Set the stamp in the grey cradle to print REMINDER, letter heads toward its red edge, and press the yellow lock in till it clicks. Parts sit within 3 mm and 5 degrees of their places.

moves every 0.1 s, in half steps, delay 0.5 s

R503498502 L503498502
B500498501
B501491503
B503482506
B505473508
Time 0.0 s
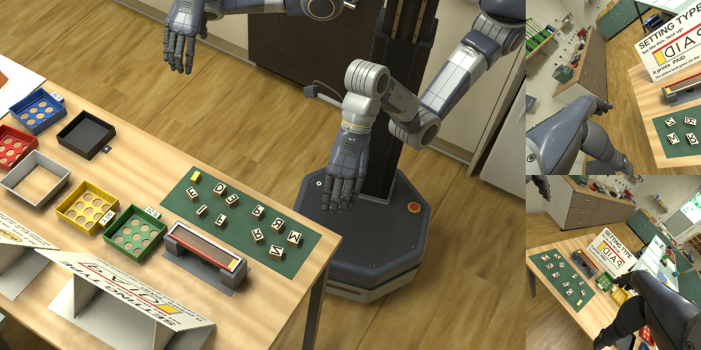C554 R466756522500600500470500404096t515488623i521606624m504606625r487607622l472604602e471770587 L543776445500600500530500596096t515512623i521394624m504394625r487393622l472396602e593785494

B506465510
B507458513
B507453515
B508448516
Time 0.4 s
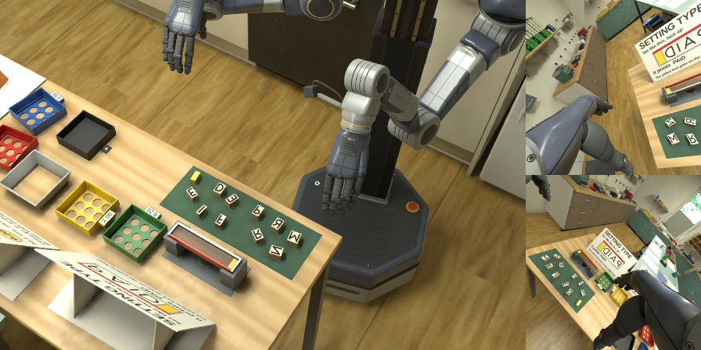C554 R464755522500600500471500404096t515488623i521606624m504606625r487607622l472604602e467770586 L541776445500600500529500596096t515512623i521394624m504394625r487393622l472396602e590785495

B509445517
B510444518
B509444518
B509445517
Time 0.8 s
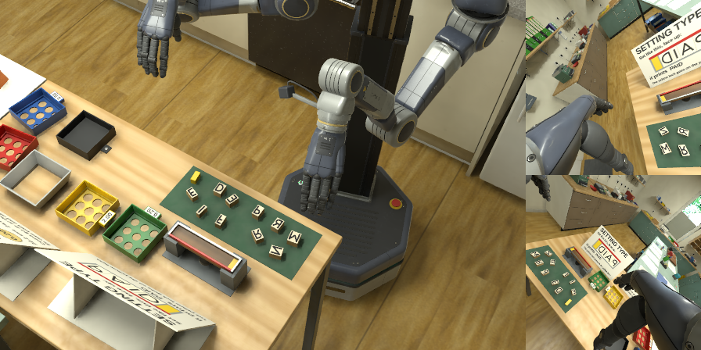C554 R447756519500600500475500403096t515488623i521606624m504606625r487607622l472604602e448770583 L527776445500600500525500597096t515512623i521394624m504394625r487393622l472396602e575785497

B509448516
B508453515
B506458513
B505464511
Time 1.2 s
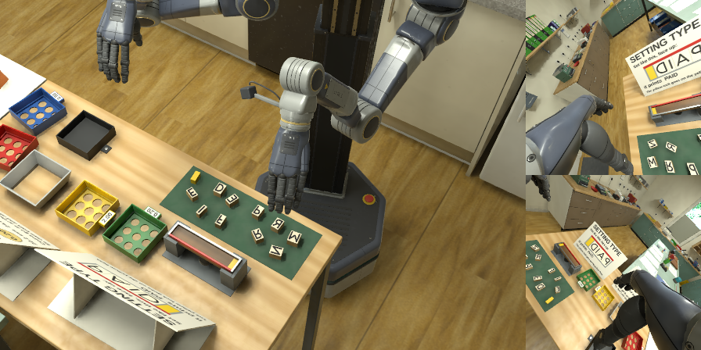C554 R425756514500600500480500402096t515488623i521606624m504606625r487607622l472604602e423770578 L509776445500600500520500598096t515512623i521394624m504394625r487393622l472396602e555785499

B505472509
B503481506
B502489503
hold
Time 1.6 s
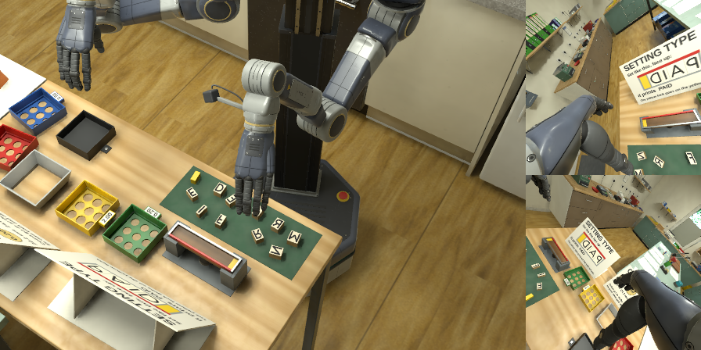C554 R407756509500600500485500401096t515488623i521606624m504606625r487607622l472604602e402770573 L494776443500600500515500599096t515512623i521394624m504394625r487393622l472396602e537785499

hold
hold
hold
hold
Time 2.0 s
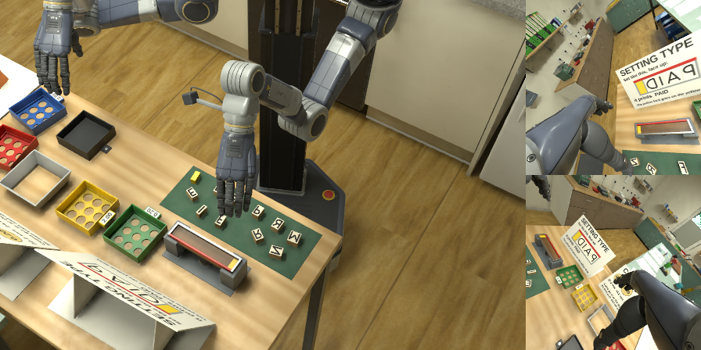C554 R399756506500600500487500401096t515488623i521606624m504606625r487607622l472604602e393770570 L487776442500600500513500599096t515512623i521394624m504394625r487393622l472396602e529785499

hold
hold
hold
hold
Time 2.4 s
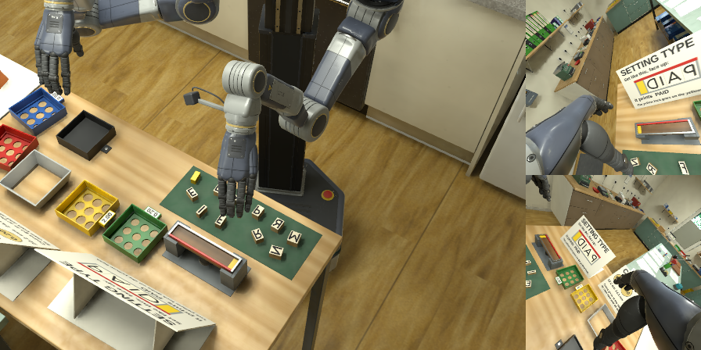C554 R400755506500600500487500401096t515488623i521606624m504606625r487607622l472604602e393770570 L488776443500600500513500599096t515512623i521394624m504394625r487393622l472396602e529785499

hold
hold
Ri498500500m500488501r500494501l500499500
Ri496500500m500457488r500467498l502482507
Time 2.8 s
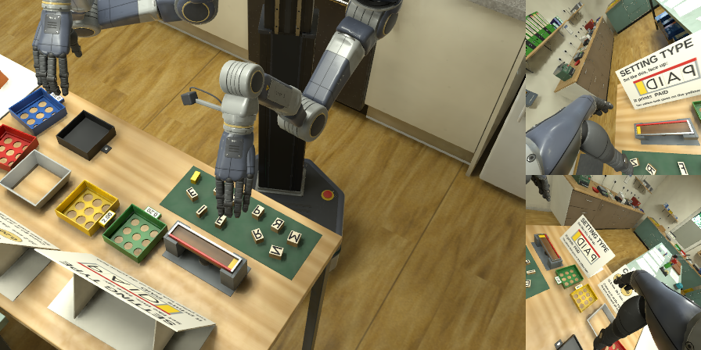C554 R399756506500600500487500401096t515488623i521606624m504606625r487607622l472604602e393770570 L487776442500600500513500599096t515512623i521394624m504394625r487393622l472396602e529785499

Ri495500500m502442464r502439474l505451500
Rm502458455r502446453l507438474
Ri498500500m502482467r504472453l505458454
Rr502494474l503485462
Rm500498493r500499492l500501483
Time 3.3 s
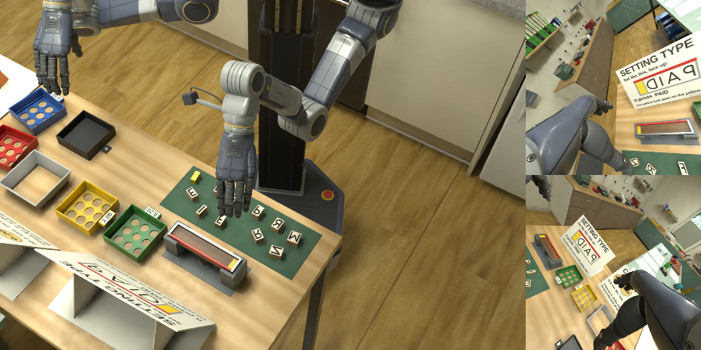C554 R399756506500600500487500401096t515488623i520606624m504598626r487602622l472603603e393770570 L487776442500600500513500599096t515512623i521394624m504394625r487393622l472396602e529785499

Rr500500494l501501494
R504500500t500507501i500493501m500500497l501501496 L505498503
R510504499t500512501i500489501e500500507 L510498504
R518510495500498500500t500513501i500487501l500500499e500500514 L518500505
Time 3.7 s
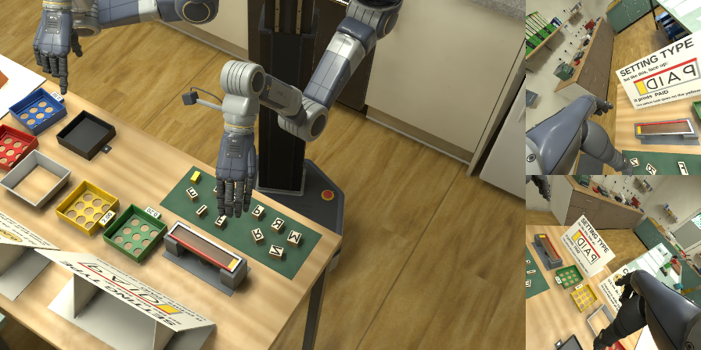C554 R399756506500600500487500401072t515488623i516605624m506544580r490540574l478538571e393770570 L487776443500600500513500599096t515512623i521394624m504394625r487393622l472396602e529785499

R528518489500496500500t500512500i500487500e501500517 L530500505
R541524483500494500500t500513500i500487500e500498519 L541498507
R552530478500492500500t500513500i500487500e499496523 L550496510
R559536474500492500500t500512500i500488500e499486523 L558498513
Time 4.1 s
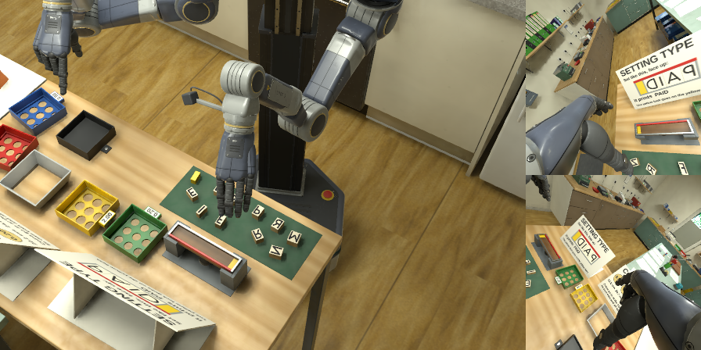C554 R399756506500600500487500401065t515492624i515600625m506543575r490540566l479539560e393770571 L488776443500600500513500599096t515512623i521394624m504394625r487393622l472396602e529785499

R566546473500492500500t500509500i500495500e501492517 L565498513e514520504
R573552470498490499500t500502500i500496500e502512494 L571498514e477520528
R579556465498488499500t500502500e502526471 L579500517e452516546
R586560462498488499500e503528454 L585502516e452506546
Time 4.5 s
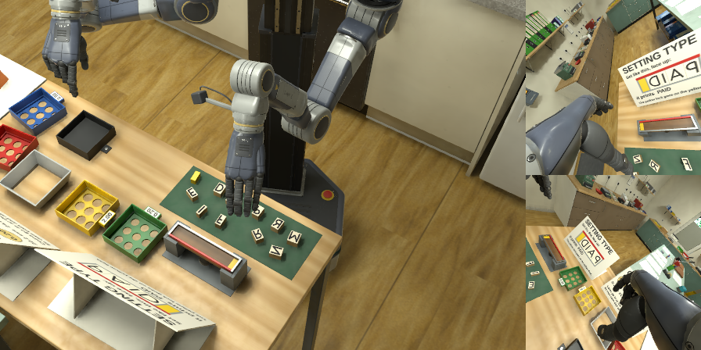C554 R406761503500600501490501400040t515509624i515583625m506544575r490540566l479539559e393769575 L494776444500600500513500599096t515512623i521394624m504394625r487393622l472396602e533788499

R592564459499486502500t500508499i500492499m500500498r500500499l500500499e505528447 L592500515e461496532
R598566458499486502500t500502500i500498500m500500499r500501500l501500500e508526439 L601498516e468488520
R600568454498486499500i500502500m500500501r500500501l500500501 L605498517e472478511
R600570454498486499500t500497500m500500501r500500501l500500501e522542424 L603498517e476472501
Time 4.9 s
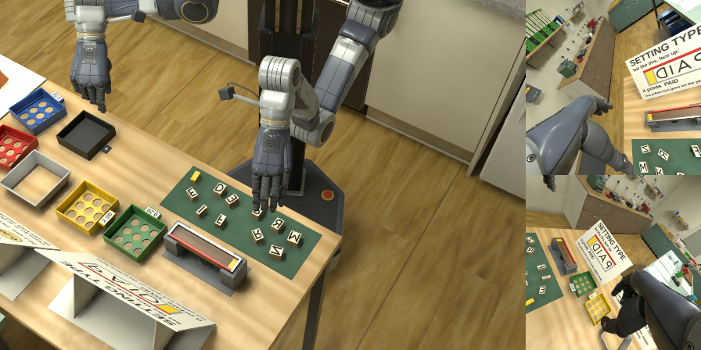C554 R421772496500600501498501400026t515518624i516575625m506543575r490540566l479539559e393770574 L509776446499600500513500599096t515512623i521394624m504394625r487393622l472396602e529792504

R598572458500486500500i499502500 L600498518e485466490
R595574458500486500500t500499500 L600498518e490462482
R593574462497486501500 L599500520e496456476
R592572463497488501500 L598500521e502454471
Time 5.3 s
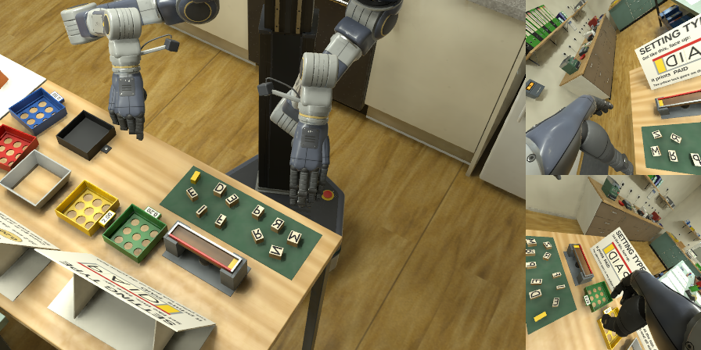C554 R441786486500600501508501400020t515522624i516571625m506543573r490540566l479539559e394775561 L530776450499600500513500599096t515512623i521394624m504394625r487393622l472396602e522790509

R588566461498488499500 L598498521e511448464
R584562461498488499500 L597496519e522446457
R577558464497490501500 L593496518e527446458
R571554467499490502500 L586498517e526438462
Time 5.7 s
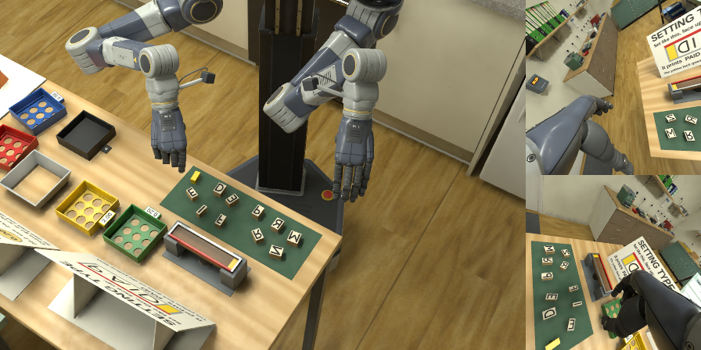C554 R462803476500600501519501402024t515520624i515574625m506543574r490540566l479539560e401783544 L551776453500600500513500599096t515512623i521394624m504394625r487393622l472396602e520782506

R563550471500492500500 L580500515e529436466
R554546475498492499500 L573500515e531440470
R545542477498494499500 L565498513e527440477
R538536481498496499500 L557498510e525440483
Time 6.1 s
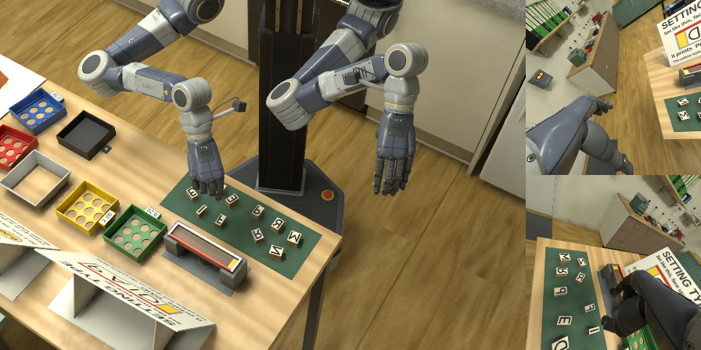C554 R481818468500600501529500404024t515520624i515574625m506543574r490540566l479539560e410789532 L572776457500600500513500599096t515512623i521394624m504394625r487393622l472396602e524770497

R530532486498496499500 L550500510e527446487
R524526489500496500500 L543500511e524458489
R519520493 L535498508e520458494
R511516498497498501500 L529498506e517464496
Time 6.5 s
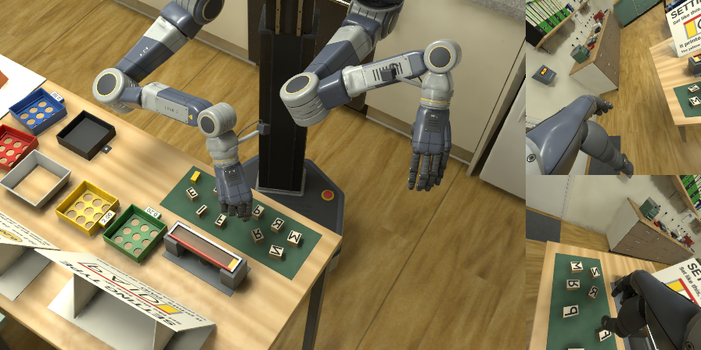C554 R495829461500600501535501406024t515520624i515574625m506543574r490540566l479539560e419792524 L590776460500600500513500599096t515512623i521394624m504394625r487393622l472396602e531755490

R507512500 L522498507e513470499
R503506499 L516498505e510480499
R502502501 L510498504e503482502
L505498503e500482504
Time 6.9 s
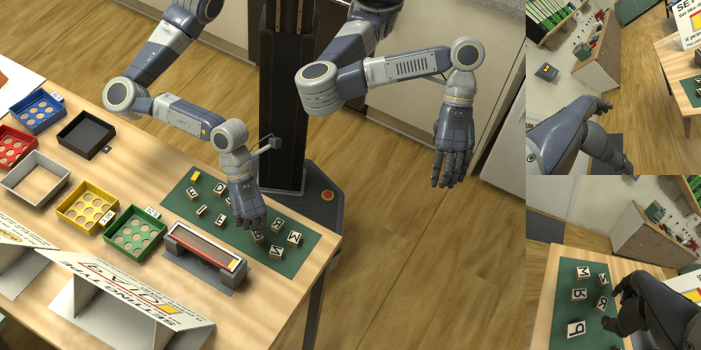C554 R501836458500600501538501408024t515520624i515574625m506543574r490540566l479539560e423794521 L600776462500600500513500599096t515512623i521394624m504394625r487393622l472396602e536744487

R499500502 L502500504e497482505
R499500502 Le497486505
hold
hold
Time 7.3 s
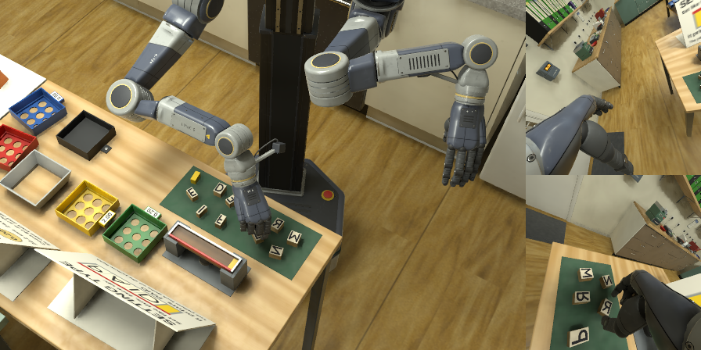C554 R503838457500600500539500408024t515520624i515574625m506543574r490540566l479539560e424795521 L605776463500600500513500599096t515512623i521394624m504394625r487393622l472396602e539739487

hold
hold
hold
R501498503 L500498504
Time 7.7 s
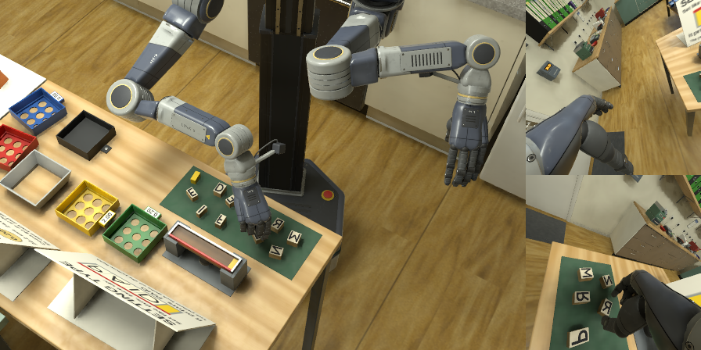C554 R503839457500600500539500408024t515520624i515574625m506543574r490540566l479539560e424795521 L605776463500600500513500599096t515512623i521394624m504394625r487393622l472396602e539735488

R500498504
L500498504
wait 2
R500512500501498498500
R499526497
R499530497500498500500
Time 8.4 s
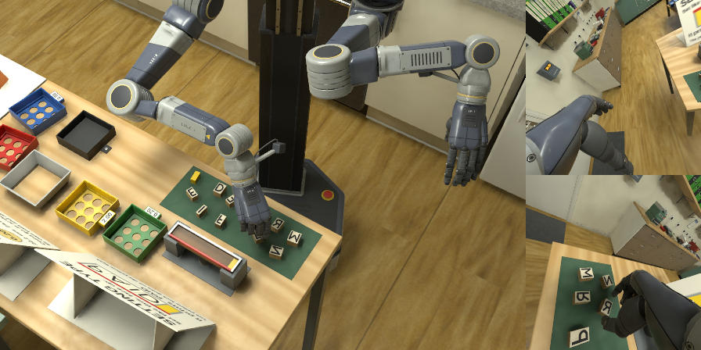C554 R503838458500600500539500408024t515520624i515574625m506543574r490540566l479539560e424795521 L605776463500600500513500599096t515512623i521394624m504394625r487393622l472396602e538735488

R500528500
R501516503
hold
hold
hold
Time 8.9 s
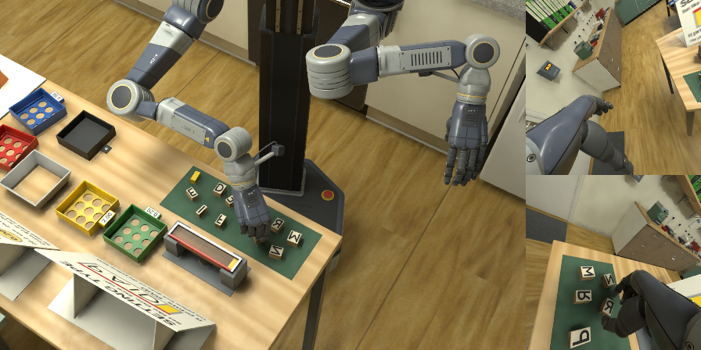C554 R503842457500600500540500408024t515520624i515574625m506543574r490540566l479539560e425797522 L605776463500600500513500599096t515512623i521394624m504394625r487393622l472396602e538735488

Rt500505500i500496500
hold
Rt500505500i500496500
Rt500504500i500496500
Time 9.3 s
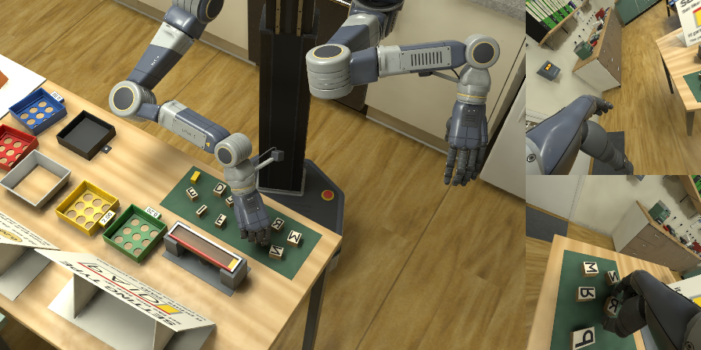C554 R503845457500600500540500408024t515520624i515574625m506543574r490540566l479539560e425798523 L605776463500600500513500599096t515512623i521394624m504394625r487393622l472396602e538735488

Rt500504500i500496500
Rt500504500i500495500
R499492502t500502499i500497499l500500499
R499480502t500507498i501492498m500500498r500500498l500500498
R494460501500502500500t501513496i502487496m500500497r500500497l501500497
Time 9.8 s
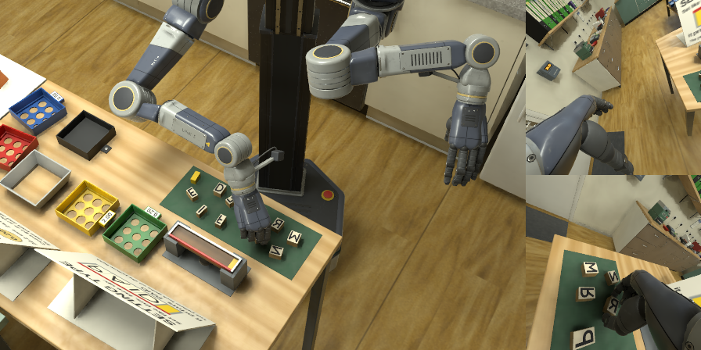C554 R503845457500600500540500408017t515525624i515570625m506543574r490540566l479539560e425798523 L605776463500600500513500599096t515512623i521394624m504394625r487393622l472396602e538735488

R488442500502506501500t501514497m500500497r500500497
R473432497502516501500i501487497m500500497r500500497l501501497
R455428493503528502500t501513497m500500497r500500497e485468486
R434436492506542502500i502487497m500500497r500500497l500500498e482468491
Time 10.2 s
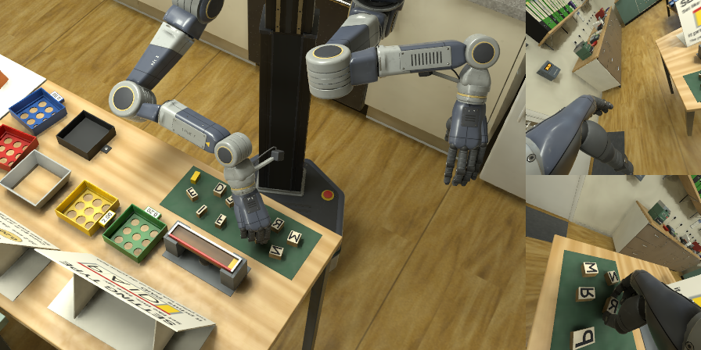C554 R503844457500600500540500408014t515526624i515568625m506543574r490540566l478539559e425797523 L605776463500600500513500599096t515512623i521394624m504394625r487393622l472396602e538735488

R417450490506552502500m500500497r500500497l500500498e483478501
R406466488507556500500e484488506
R401482485507558500500m500500497r500501497l500501498e486492508
R405494485507558500500e489494507
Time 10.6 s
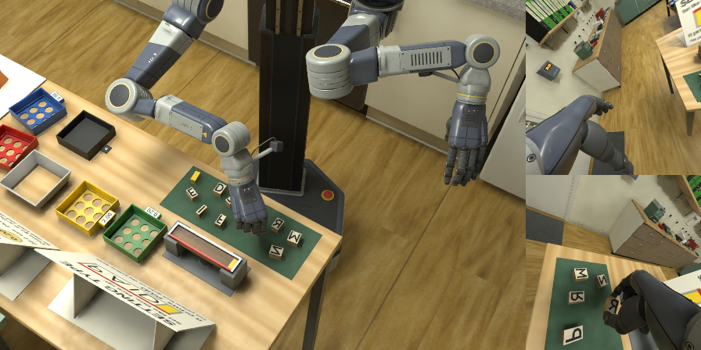C554 R498831456500600501532501405013t515528624i515567625m506543570r490540562l479540556e422792520 L605776463500600500513500599096t515512623i521394624m504394625r487393622l472396602e538735488

R413500488507554500500
R425500491507546500500m500501498r499501499l500501498
R439500495504536500500
R457498497502526501500
